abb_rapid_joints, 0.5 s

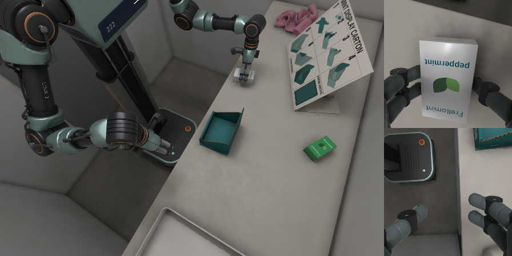R joints -4 37 128 56 -109 30, 359 -271 183, 0 25 -97, 100 0 0, 49, tips 0 -34 145, 12 33 146, -12 32 146. L joints 9 12 91 22 -98 -77, 474 269 39, 3 -17 -99, -19 97 -17, 54, tips 0 35 145, 12 -36 146, -12 -36 146. Torso joints 851. Base. Camera 633 -402 796, -29 35 -89, 87 48 -10
T_ROB_R: MoveAbsJ [-4.1,37.2,128.2,55.7,-109.3,30.0], vmax, fine, tool0;
T_ROB_R: g_MoveTo 49.1;
T_ROB_R: Set_thumb [0.0,-33.7,145.1];
T_ROB_R: Set_index [11.5,32.5,146.4];
T_ROB_R: Set_middle [-11.5,32.4,146.3];
T_ROB_L: MoveAbsJ [8.8,11.9,91.1,21.8,-97.6,-77.0], vmax, fine, tool0;
T_ROB_L: g_MoveTo 54.2;
T_ROB_L: Set_thumb [0.0,35.4,145.3];
T_ROB_L: Set_index [11.5,-35.9,146.4];
T_ROB_L: Set_middle [-11.5,-36.0,146.4];
Set_torso [851.0];
Set_base [0.0,0.0,0.0];

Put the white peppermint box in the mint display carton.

T_ROB_R: MoveAbsJ [-4.2,37.3,128.2,55.8,-109.2,30.1], vmax, fine, tool0;
T_ROB_R: g_MoveTo 49.8;
T_ROB_R: Set_thumb [0.0,-34.1,145.2];
T_ROB_R: Set_index [11.5,32.8,146.5];
T_ROB_R: Set_middle [-11.5,33.5,146.3];
T_ROB_L: MoveAbsJ [9.3,12.6,93.9,22.6,-100.6,-75.8], vmax, fine, tool0;
T_ROB_L: g_MoveTo 37.4;
T_ROB_L: Set_thumb [0.0,21.5,141.9];
T_ROB_L: Set_index [11.5,-24.0,144.4];
T_ROB_L: Set_middle [-11.5,-24.0,144.3];
